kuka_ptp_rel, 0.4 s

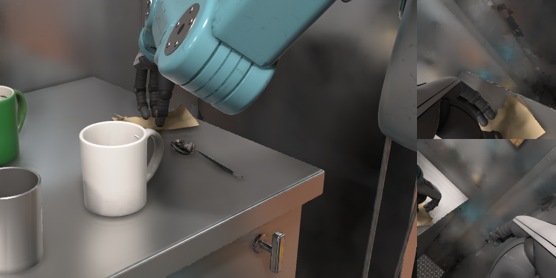R joints 20 -5 -27 130 -14 -115 18, 398 -96 216, 0 0 -100, 100 0 0, 96, tips 15 -12 123, 21 106 124, 4 106 125. L joints 35 17 -45 77 21 -54 21, 541 108 16, 2 -1 -100, -94 33 -2, 19, tips 15 -30 125, 21 -64 126, 4 -63 125. Torso joints 465. Camera -209 740 400, 65 -65 -40, -70 -71 2

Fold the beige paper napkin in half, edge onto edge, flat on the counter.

R: PTP_REL {A1 -0.01, A2 -0.01, A3 -0.05, A4 0.03, A5 -0.05, A6 -0.03, A7 0.01}
L: PTP_REL {A1 3.26, A2 2.26, A3 -4.03, A4 -2.51, A5 16.36, A6 4.73, A7 -19.21}
L: GRIP(19.8)
